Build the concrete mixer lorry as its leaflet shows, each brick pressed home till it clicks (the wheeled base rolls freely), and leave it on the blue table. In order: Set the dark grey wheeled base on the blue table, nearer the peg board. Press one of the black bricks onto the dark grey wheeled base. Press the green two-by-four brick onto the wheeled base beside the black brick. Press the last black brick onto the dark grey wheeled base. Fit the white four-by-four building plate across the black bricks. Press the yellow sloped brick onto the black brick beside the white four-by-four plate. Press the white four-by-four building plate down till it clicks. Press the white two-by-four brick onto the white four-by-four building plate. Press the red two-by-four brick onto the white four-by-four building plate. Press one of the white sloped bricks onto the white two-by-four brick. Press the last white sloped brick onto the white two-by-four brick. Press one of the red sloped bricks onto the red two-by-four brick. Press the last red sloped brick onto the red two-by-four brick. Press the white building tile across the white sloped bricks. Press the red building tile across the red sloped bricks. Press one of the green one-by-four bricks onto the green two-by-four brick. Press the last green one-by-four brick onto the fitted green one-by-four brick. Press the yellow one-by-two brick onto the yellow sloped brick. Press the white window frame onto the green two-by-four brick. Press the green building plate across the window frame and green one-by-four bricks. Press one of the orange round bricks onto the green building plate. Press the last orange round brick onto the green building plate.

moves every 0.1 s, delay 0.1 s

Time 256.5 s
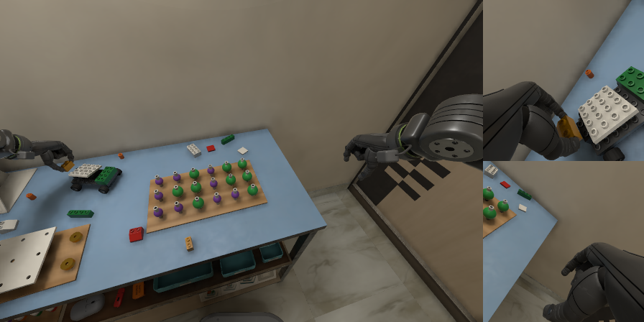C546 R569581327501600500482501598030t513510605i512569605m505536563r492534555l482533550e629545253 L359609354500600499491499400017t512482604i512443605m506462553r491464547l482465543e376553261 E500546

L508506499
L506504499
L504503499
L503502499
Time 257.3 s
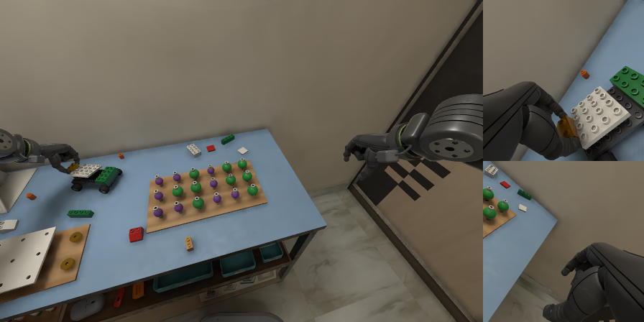C546 R569581327501600500482501598030t513510605i512569605m505536563r492534555l482533550e629545253 L362611354498600500491500400017t512482604i512443605m506462553r491464547l482465543e376554260 E500546

L500503499
L500504499
L500504499
L500506499
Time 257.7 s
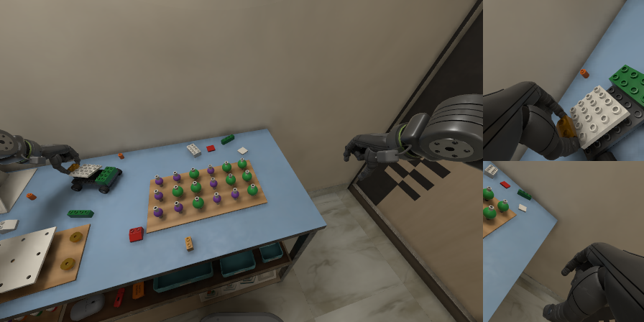C546 R569581327501600500482500598030t513510605i512569605m505536563r492534555l482533550e629545253 L362612355498600500491500400017t512482604i512443605m506462553r491464547l482465543e376554261 E500546

L500506499
hold
hold
hold
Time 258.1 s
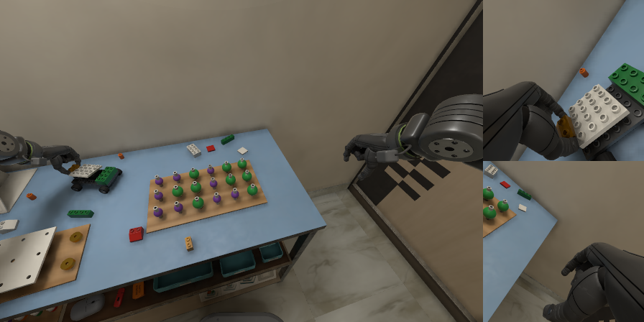C546 R569581327501600500482500598030t513510605i512569605m505536563r492534555l482533550e628545253 L361613355498600500491500400017t512481604i512443605m506462553r491464547l482465543e376554261 E500546

hold
L500500500
hold
hold
hold
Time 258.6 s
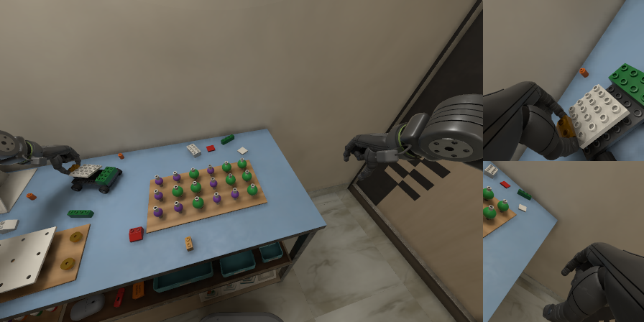C546 R569581327501600500482500598030t513510605i512569605m505536563r492534555l482533550e629545253 L361613355498600500491500400017t512482604i512443605m506462553r491464547l482465543e376554261 E500546

Li502514497
L500499499
hold
hold
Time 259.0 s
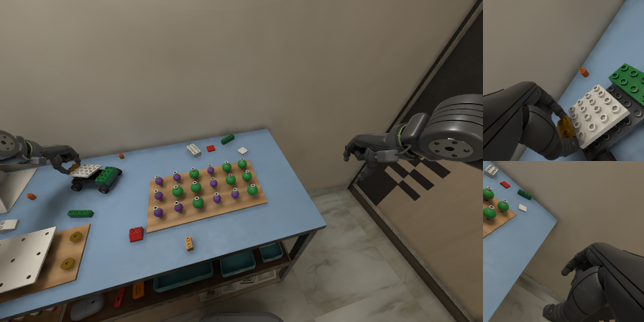C546 R569581327501600500482500598030t513510605i512569605m505536563r492534555l482533550e629545253 L361613355498600500491500400017t512481604i512443605m506462553r491464547l482465543e376554261 E500546

hold
hold
hold
hold
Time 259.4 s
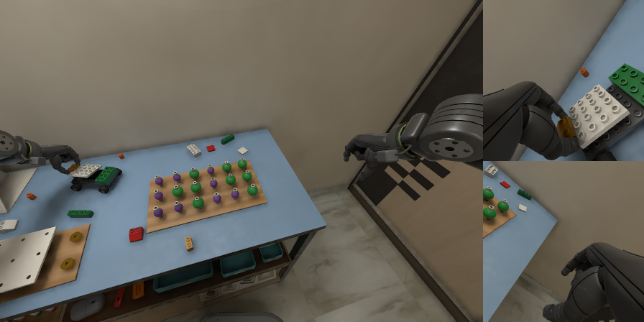C546 R569581327501600500482501598030t513510605i512569605m505536563r492534555l482533550e629545253 L361613355498600500491500400017t512481604i512443605m506462553r491464547l482465543e376554261 E500546

hold
L501502499t502486497i502512497
L501504499499499500500t501495499i501505499
Lt500501500i500499500
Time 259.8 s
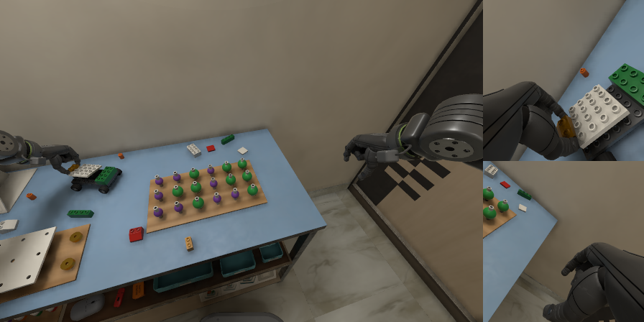C546 R569581327501600500482500598030t513510605i512569605m505536563r492534555l482533550e629545253 L361613355498600500491500400017t512482604i512443605m506462553r491464547l482465543e376554261 E500546

Li500499500
L500502499t500502500i500498500
L500498499t500502500i500498500
L500489499t500505500i500494500m500500501r500500501l500500501
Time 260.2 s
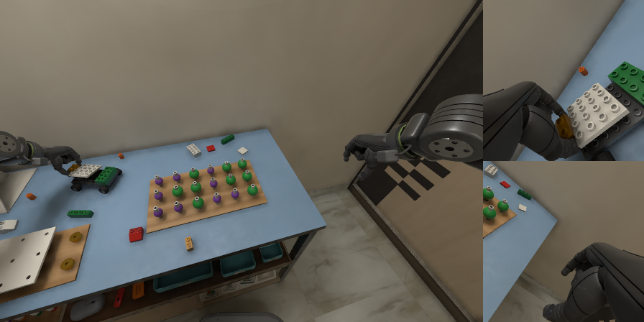C546 R569581327501600500482501598030t513510605i512569605m505536563r492534555l482533550e629545253 L362614354498600499492499400020t512484604i512440606m506462553r491464547l482465543e376554261 E500546

L502481499t500507500i500492500m500501505l500500502
L510480498t500504500r500502505l500501503
L519484496500501499500t501502500m500500505r500501503l501502505
L526488495m500500505l500501503
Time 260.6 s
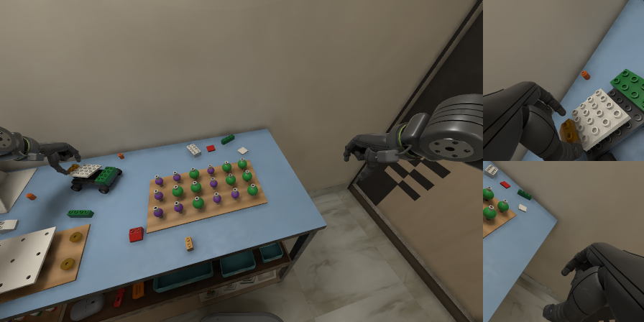C546 R569581327501600500482501598030t513510605i512569605m505536563r492534555l482533550e629545253 L363610354498600499492499400029t512489604i512433606m506463557r491465550l482466545e376554260 E500546

L528490495500501498500m500500505r500500502l500500502
L522493496l500500501
Ll501501502
Lr500500502
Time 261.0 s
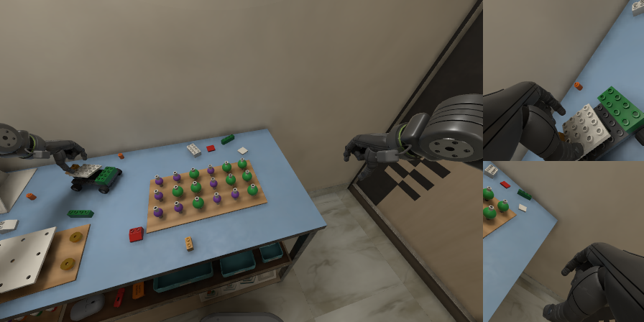C546 R569581327501600500482501598030t513510605i512569605m505536563r492534555l482533550e629545253 L370607353500600499491499400029t513489604i512432606m506463562r492466553l482467548e375553257 E500546

hold
Lr500500502l500500501
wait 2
Lt513493501i501492499m499500504r500500501
Lt536475494i503475495m498491527r500502512l500501503
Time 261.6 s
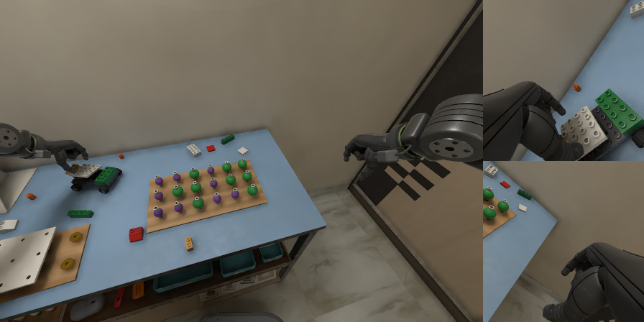C546 R569581327501600500482501598030t513510605i512569605m505536563r492534555l482533550e629545253 L371607353500600499491499400029t513489604i512432606m506463562r492466555l482467550e375553257 E500546

Lt545456481i506461487m497455543r497481539l497494524
Lt533443467i509457478m498418526r493438542l489465537
Lt505444461m500416498r494412514l483438524
Lt487460472l485436500
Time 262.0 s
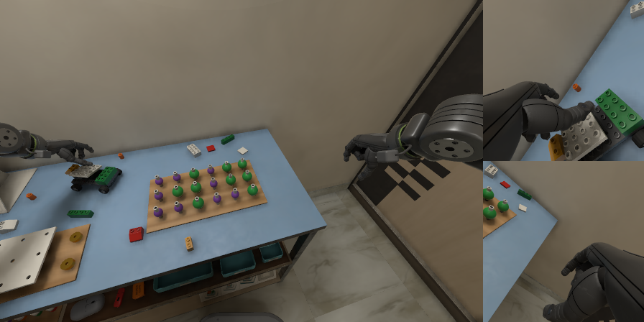C546 R569581327501600500482501598030t513510605i512569605m505536563r492534555l482533550e629545253 L371607353500600499491499400029t559452590i518395595m502426606r489452593l481462573e375553257 E500546

Lt487481486i502497497m501488492r500472488l495462489
Lt494497500i498506506m500504503r501496497
Lt498512509i493531521m499536516r501518510l501505503
Lt492524512i491559524m500573501r503558509l506534511
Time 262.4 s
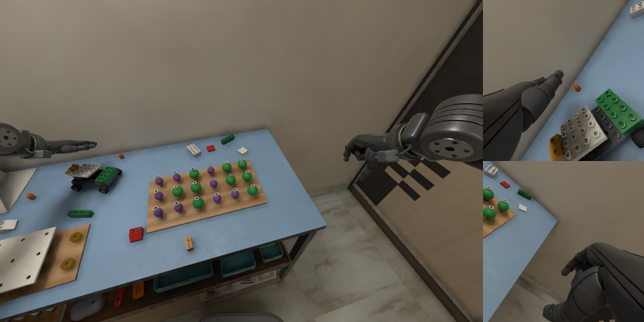C546 R569581327501600500482501598030t513510605i512569605m505536563r492534555l482533550e629545253 L371607353500600499491499400022t549414563i522382585m504378593r486384588l465402577e375553257 E500546

Lt481534508i495566515m502579472r505579480l513560493
Lt473537497i499552503m502554461r505563460l513556474
Lt478528495i501526497m502519470r503528459l515532466
Lt487515495l508507478
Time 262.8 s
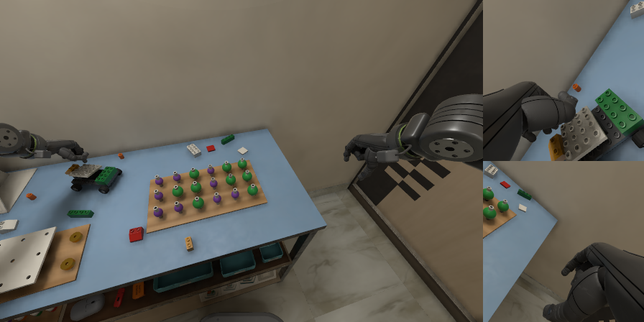C546 R569581327501600500482501598030t513510605i512569605m505536563r492534555l482533550e629545253 L371607353500600499491499400000t533445573i514448607m505460577r491462577l474461575e375553257 E500546

Lt494506499i500504499m500501495l502501491
L500500499t498501498m500500496r500500498l501500496
L500506500501500500500t499501499l500500497
L499513500t499501499
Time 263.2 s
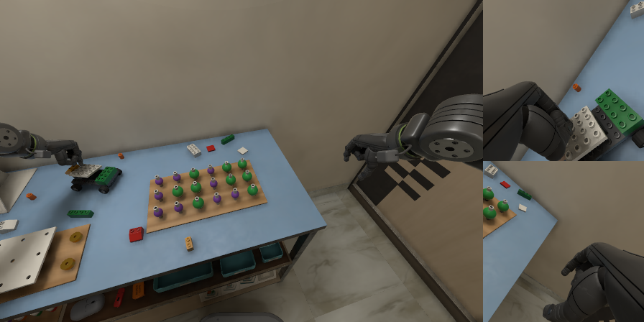C546 R569581327501600500482501598030t513510605i512569605m505536563r492534555l482533550e629545253 L371607353500600499491499400000t520462570i514458605m505464564r491466556l482467552e375553257 E500546

L499515500501501500500t499501499m500500499
L499513500
L500509500t499500499
L500507499
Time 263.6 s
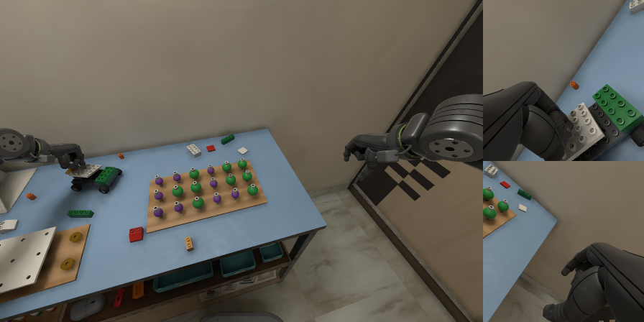C546 R569581327501600500482501598030t513510605i512569605m505536563r492534555l482533550e629545253 L371611353500600500490500400000t519463568i514459605m505463563r491466556l481468550e375554258 E500546

L500507499
L500507499
L500508499
L500510499
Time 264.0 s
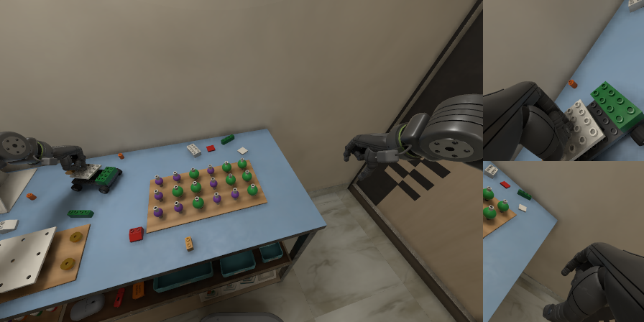C546 R569581327501600500482500598030t513510605i512569605m505536563r492534555l482533550e629545253 L371612354500600500490500400000t518463568i515461604m505464562r491466556l481468550e375554258 E500546

L499512499
L499514498i500497501
L499516497
L499516497
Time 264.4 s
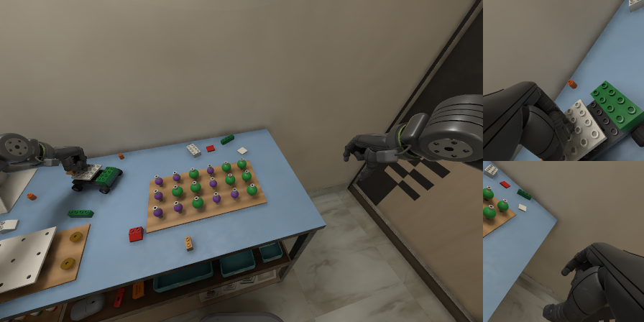C546 R569581327501600500482500598030t513510605i512569605m505536563r492534555l482533550e628545254 L370613354500600501490501400000t518463568i515463603m505464562r491466556l481468550e375555259 E500546

Li499496501
hold
L497511498
L497507497i499495502
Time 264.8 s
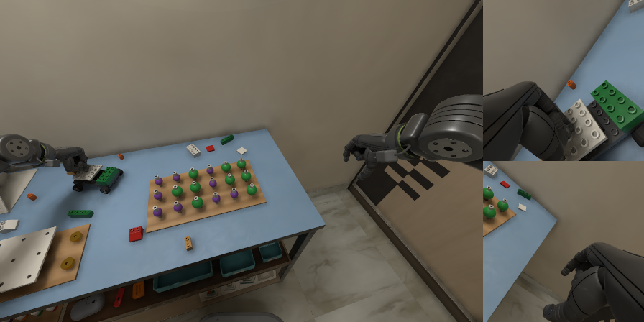C545 R568581327500600500482500598030t513510605i512569605m505536563r492534555l482533550e628545254 L370614355501600502491502400000t518464568i515464603m505464562r491466556l481468550e374555260 E500546

L497504497
L498502497499500501500i499494502
L499501498i499493502
L499500498i499493502
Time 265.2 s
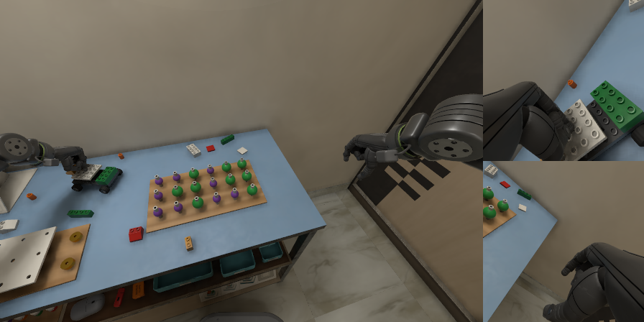C546 R569581327501600500482500598030t513510605i512569605m505536563r492534555l482533550e628545254 L371613354500600501490501400000t518463568i515462604m505464562r491466556l481468550e375555259 E500546

L499499498
L500498499i498493502
L500496499i498492502
L500492499
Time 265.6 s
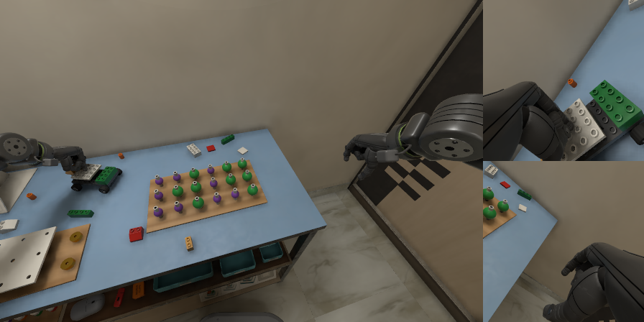C546 R569581327501600500482501598030t513510605i512569605m505536563r492534555l482533550e629545253 L371613353500600500490500400000t518463568i514460605m505464562r491466556l481468550e375554258 E500546

L500486499i499495501
L500481499i500499500
L501477499i500502499
L501477499i500502499
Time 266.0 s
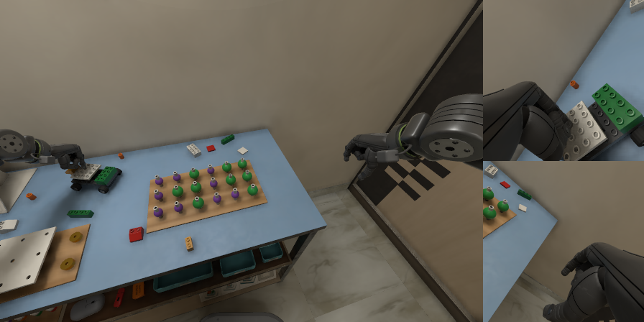C546 R569581327501600500482501598030t513510605i512569605m505536563r492534555l482533550e629545253 L371610353500600500491500400000t518463568i514457605m505464562r491466556l481468550e375554257 E500546

L501484499
hold
Li500499501
L500498499
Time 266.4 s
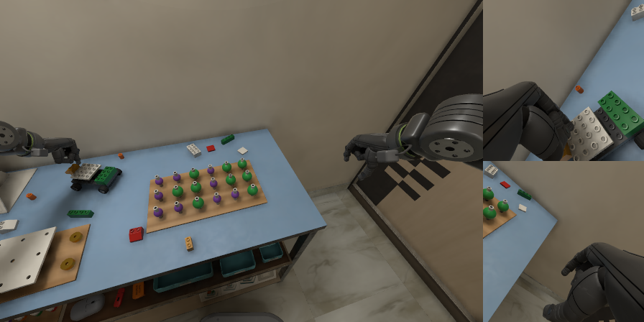C546 R569581327501600500482501598030t513510605i512569605m505536563r492534555l482533550e629545253 L371605353500600500490500400000t518463568i515461604m505464562r491466556l481468550e375553257 E500546

hold
hold
hold
Li500499500
Lt500500506i499492502
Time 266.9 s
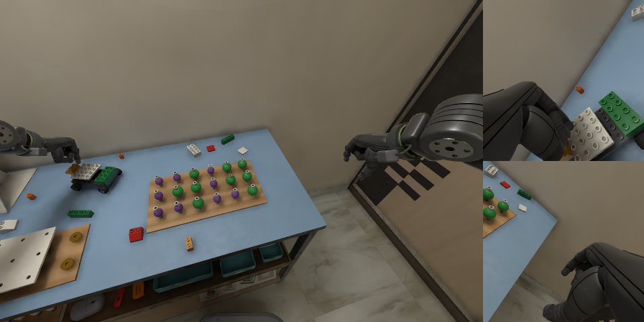C546 R569581327501600500482501598030t513510605i512569605m505536563r492534555l482533550e629545253 L371604353500600500490500400000t518463568i515460604m505464562r491466556l481468550e375553257 E500546

Lt498507524i497476504
Lt496528536i498461502
Lt495543530i499460498l501500500
Lt497540515i501472496
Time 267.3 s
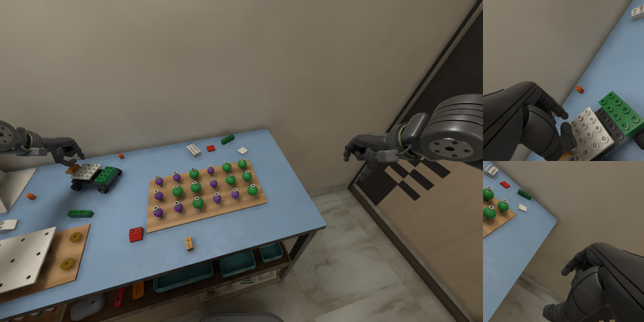C546 R569581327501600500482501598030t513510605i512569605m505536563r492534555l482533550e629545253 L371604353500600500490500400005t516468589i512439608m505464562r491466556l481468550e375553257 E500546

Lt498526501
Lt500511497i500495498
hold
hold
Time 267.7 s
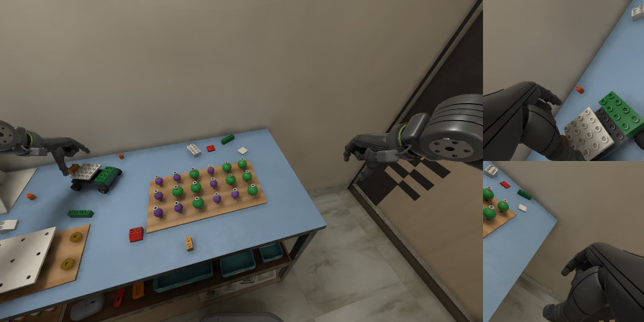C546 R569581327501600500482501598030t513510605i512569605m505536563r492534555l482533550e629545253 L371604353500600500490500400059t513509604i513412604m505464562r491466556l482468550e375553257 E500546

L520502508500495500500t500497501i500504501
L539505517500490500500e504497516
L555507524500485500500e507496525
L561507527500483500500e511496531
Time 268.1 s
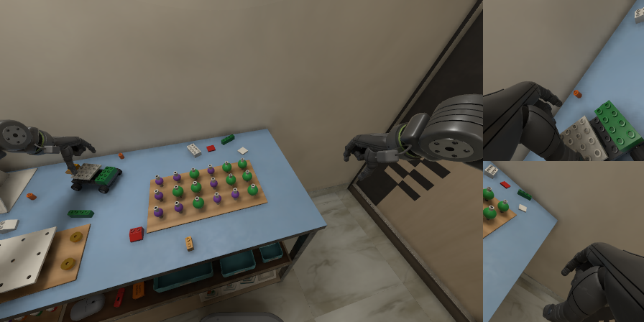C546 R569581327501600500482500598030t513510605i512569605m505536563r492534555l482533550e629545253 L375605355500600500494500400057t513508604i513414604m505464562r491466556l482468550e375553258 E500546

L563507528501483500500e516497536
L563507528501483500500e518498540
L563507528501483500500e523498545
L563508528500482500500
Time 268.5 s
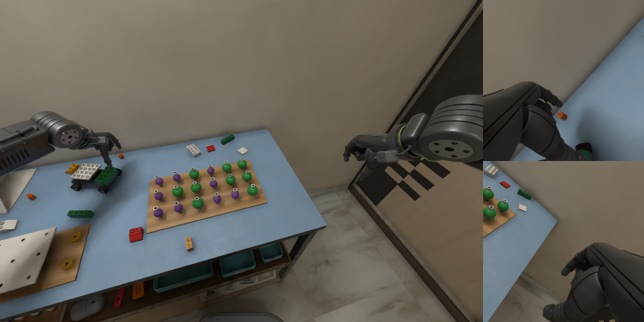C546 R569581327501600500483501598030t513510605i512569605m505536563r492534555l482533550e629545253 L396608365500600500515500401054t513506604i513416605m505464562r491466556l482468550e379552268 E500546

L564508528500482500500
L564508528501482500500
L564508528501483500500
L563508527501483500500
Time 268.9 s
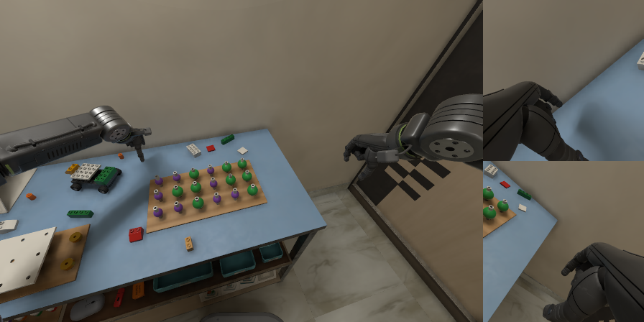C546 R569581327501600500482501598030t513510605i512569605m505536563r492534555l482533550e629545253 L415611374500600499533499406054t513506604i513416605m505464562r491466556l482468550e388552283 E500546

L563508527501483500500e553504547
L563508527501483500500e560505546
L561508526500483500500e564506542
L558507525500484500500e566507536
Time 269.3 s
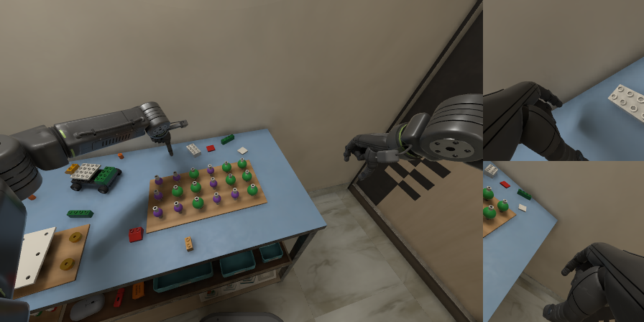C546 R569581326501600500483501598030t513510605i512569605m505536563r492534555l482533550e629545253 L435613383500600500550500413054t513506604i513416605m505464562r491466556l482468550e403553298 E500546

L550506521500487500500e561509529
L540504516501490500500
L526503510501493500500
hold
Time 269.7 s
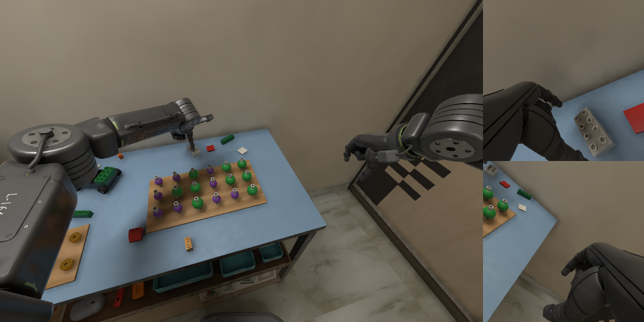C546 R569581326501600500482501598030t513510605i512569605m505536563r492534555l482533550e628545253 L450615390500600499562499421054t513506604i513416605m505464562r491466556l482468550e422555308 E500546

hold
hold
L499499499
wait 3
L498499499
L497499499
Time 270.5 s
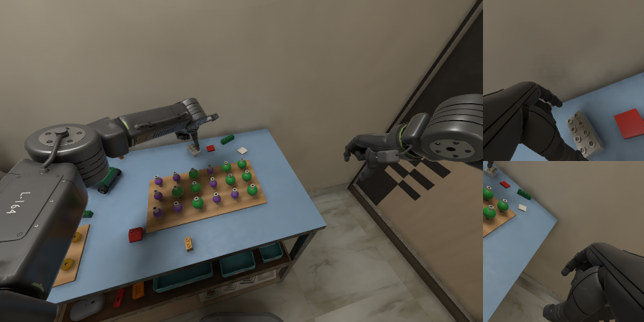C546 R569581326501600500482501598030t513510605i512569605m505536563r492534555l482533550e628545253 L452616391500600500564500423054t513506604i513416605m505464562r491466556l482468550e426556309 E500546

hold
hold
hold
hold
L500508499
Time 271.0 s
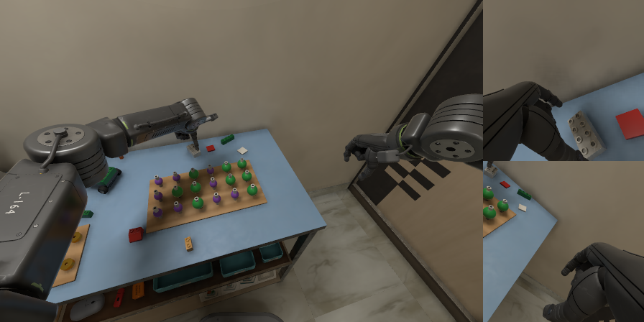C546 R569581326501600500482501598030t513510605i512569605m505536563r492534555l482533550e628545253 L452616391500600500564500423054t513506604i513416605m505464562r491466556l482468550e426556309 E500546

L500517499500501500500
L500524499
L500526499
L500522499
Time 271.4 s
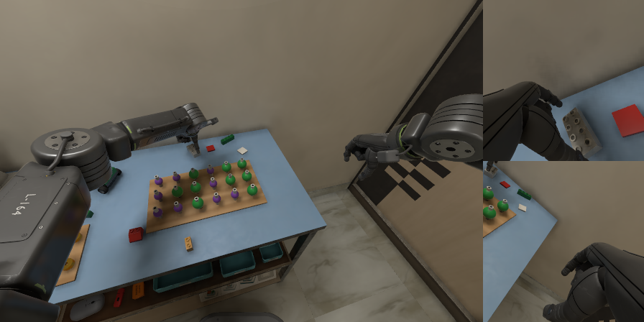C546 R569581326501600500482500598030t513510605i512569605m505536563r492534555l482533550e628545253 L452621391500600500563500422054t513506604i513416605m505464562r491466556l482468550e427558309 E500546

L499516499501500500500
hold
hold
hold
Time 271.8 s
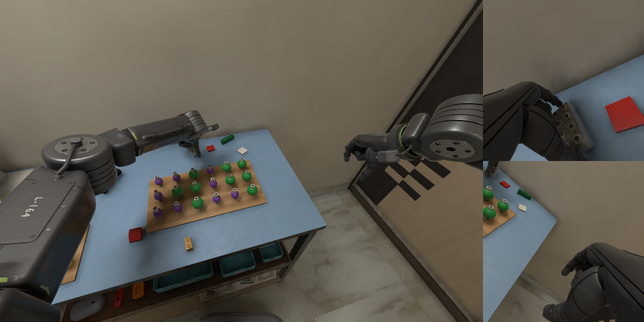C546 R569581326501600500482501598030t513510605i512569605m505536563r492534555l482533550e628545253 L452626391500600500563500422054t513506604i513416605m505464562r491466556l482468550e428562309 E500546

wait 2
Lt500494500i500507500
hold
Li500506500
Lt500495500i500506500
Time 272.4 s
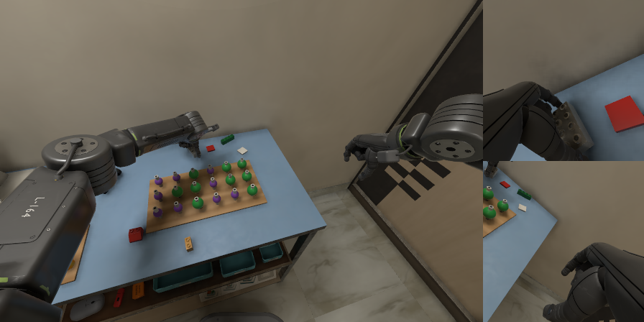C546 R569581326501600500482501598030t513510605i512569605m505536563r492534555l482533550e628545253 L452626391500600500563500422050t513504605i513419605m505464562r491466556l482468550e428562309 E500546

Lt500495500i500507500
Lt500494500i500507500
hold
Lt500488500i500512500m500500498r500500498l500499498
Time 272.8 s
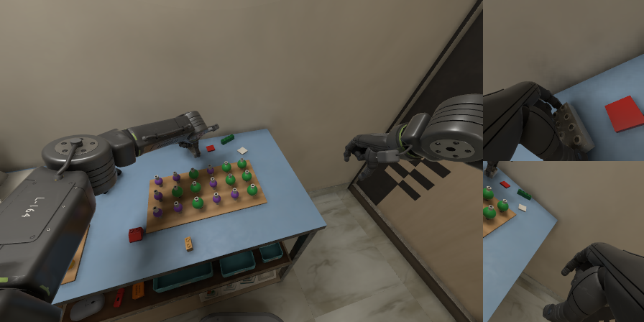C546 R569581326501600500482501598030t513510605i512569605m505536563r492534555l482533550e628545253 L452626391500600500563500422042t513499604i513426605m505464562r491466556l482468550e428562309 E500546

Lt500480500i501519499m500500497l501500498
Lt501479499i502521498r500500497
Lt501477499i502522498m500500497l501500498
Lm500500497r500500498
Lr500500498l501500498
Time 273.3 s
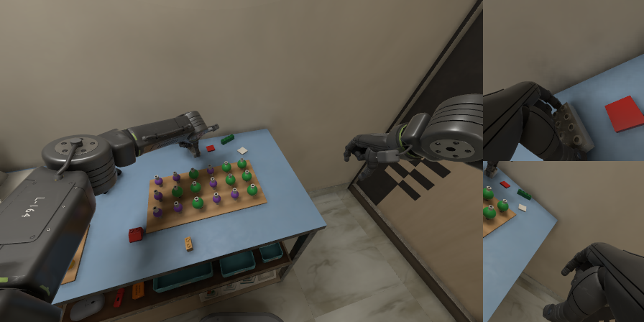C546 R569581326501600500482501598030t513510605i512569605m505536563r492534555l482533550e628545253 L452626391500600500563500422040t513497604i513427605m505463559r492466553l483468548e428562309 E500546

Lm500500497r500500498l500500498
hold
Lm500500498r500500498l500500498
Lm500500498r500500498
L499498499
L499495499m500499498r500499498l500499499
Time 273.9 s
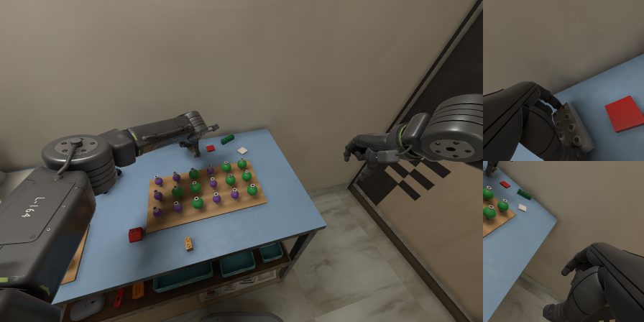C546 R569581326501600500482501598030t513510605i512569605m505536563r492534555l482533550e628545253 L452626391500600500563500422040t512498605i513427605m505463555r492466550l482467545e428562309 E500546

L493486496500502500500
L481474490500506500500
L465466483500511500500e450477482
L451466477500516500500e437476473
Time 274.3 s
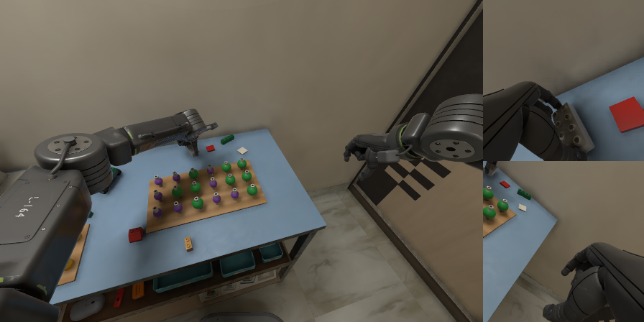C546 R569581326501600500482501598030t513510605i512569605m505536563r492534555l482533550e628545252 L450623390500600500561500421040t512498605i513427605m505462553r492465548l482466544e424560308 E500546

L442469472500519500500r500499499l500499499e433478466
L437473469499520500500e433483458
L435475469499521499500e438488452
L434478468499521499500e444490450
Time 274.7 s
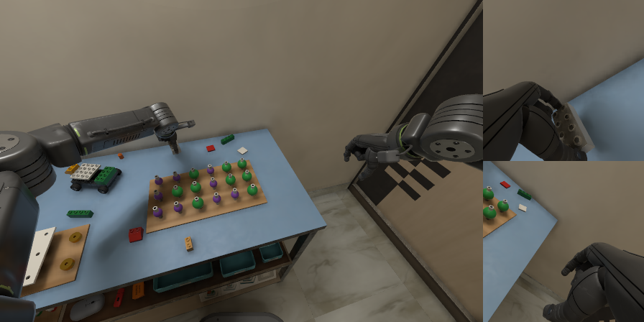C546 R569581326501600500482500598030t513510605i512569605m505536563r492534555l482533550e629545253 L434613383499600501546501411040t512498605i513427605m505462553r492465548l482466543e405553299 E500546

L433481468499520499500
L432485468500519500500
L432490469500518500500
L433495469500517500500
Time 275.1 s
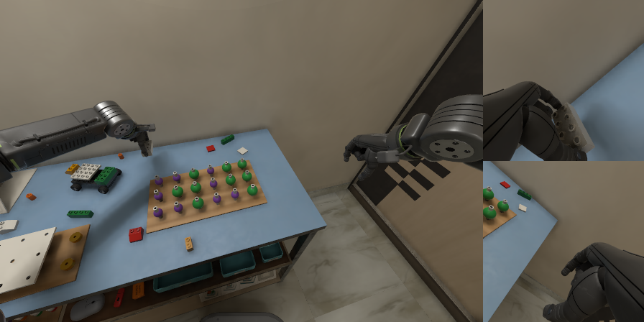C546 R569581327501600500482501598030t513510605i512569605m505536563r492534555l482533550e629545253 L414607374500600500526500403040t512498605i513427605m505462553r492465547l482465543e388551283 E500546

L435498470500516500500
L438500472500514500500t503477499r499499499
L441501474500513500500
L443502474500513500500
